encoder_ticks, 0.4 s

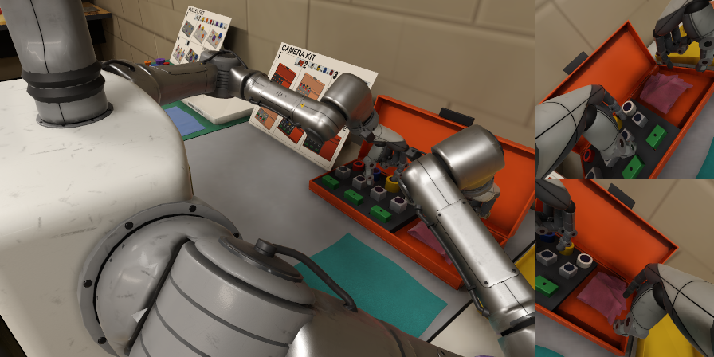R joints 49 39 -47 119 33 -92 65, 643 -115 105, 0 4 -100, 100 7 0, 28, tips 14 20 134, 16 82 136, 7 47 80, -11 43 71. L joints 67 48 -71 119 42 -74 73, 638 67 109, 1 -1 -100, -96 28 -1, 28, tips 13 -20 134, 16 -81 135, 7 -47 80, -11 -43 71. Torso joints 621. Base. Camera 32 -382 585, 45 70 -56, 84 -54 0
2603,2496,1510,3399,2425,996,2789,28,14,20,134,16,82,136,7,47,80,-11,43,71,2814,2594,1239,3403,2527,1203,2881,28,13,-20,134,16,-81,135,7,-47,80,-11,-43,71,621,0,0,2048

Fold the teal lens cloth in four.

2602,2491,1496,3425,2412,963,2805,28,14,20,134,17,82,136,7,47,80,-11,43,71,2803,2587,1232,3455,2492,1066,3046,28,14,-20,134,16,-81,135,7,-47,80,-11,-43,71,622,0,0,2048
